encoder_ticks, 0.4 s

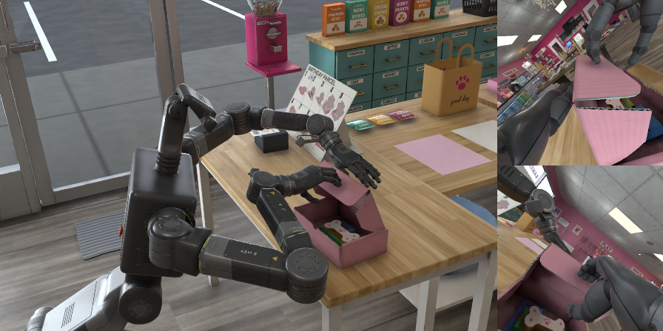R joints 96 28 -74 133 15 -88 75, 521 9 948, 63 21 -75, 71 24 66, 57, tips 15 11 124, 21 82 125, 4 83 125, -12 83 122, -28 85 109. L joints 113 44 -93 85 123 -44 -34, 625 100 892, 13 -28 -95, -41 86 -30, 27, tips 54 -104 74, 27 -143 96, 4 -149 108, -18 -145 97, -40 -123 85. Torso joints 127. Base. Camera 152 -1347 1738, 10 89 -45, 99 -14 -5
3143,2371,1209,3560,2219,1047,2904,57,15,11,124,21,82,125,4,83,125,-12,83,122,-28,85,109,3339,2545,991,3020,3448,1542,1665,27,54,-104,74,27,-143,96,4,-149,108,-18,-145,97,-40,-123,85,127,0,0,2048

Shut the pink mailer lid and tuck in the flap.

3131,2382,1195,3601,2230,1015,2921,55,15,11,124,21,82,125,4,79,125,-12,83,122,-28,85,109,3353,2566,959,3083,3432,1581,1694,28,55,-104,74,27,-144,96,4,-153,102,-18,-145,98,-40,-123,85,127,0,0,2048
